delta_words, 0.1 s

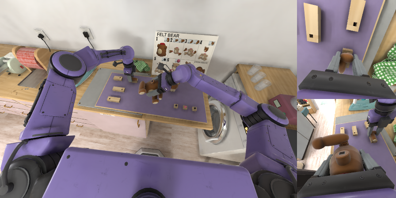R 9 466 362, -76 64 8, 10 0 100, 79. L -132 571 544, -2 100 2, 16 -2 99, 38. Base. Head 6 58. Camera 615, 0 85 53, 100 0 0

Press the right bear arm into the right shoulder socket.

R right 1 up 1 close 10 L right 1 up 55 near 1 cw 1 tipright 1 close 10 B500500500 E500500
